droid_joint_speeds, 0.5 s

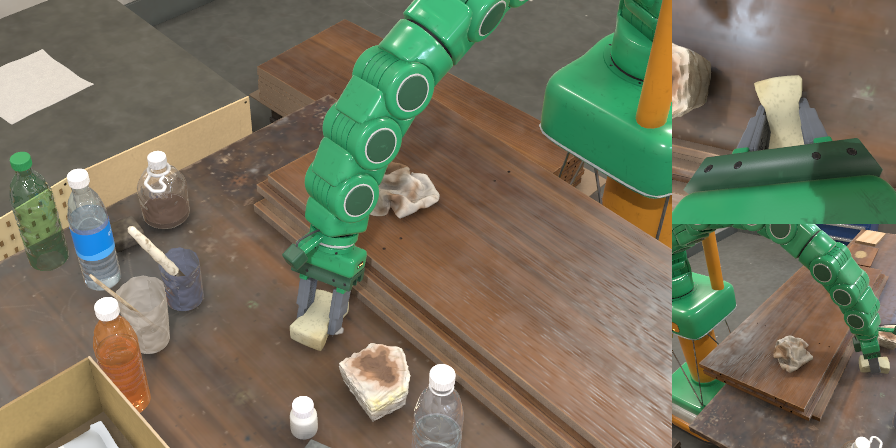R joints -72 20 -14 14 27 14 150, 22 829 16, -12 32 -94, 93 37 0, 41. Camera -768 1446 1138, 56 -47 -68, -65 -76 -2

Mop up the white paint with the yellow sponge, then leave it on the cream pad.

[-0.03, -0.01, -0.01, 0.01, 0.03, -0.01, 0.02, 0.59]
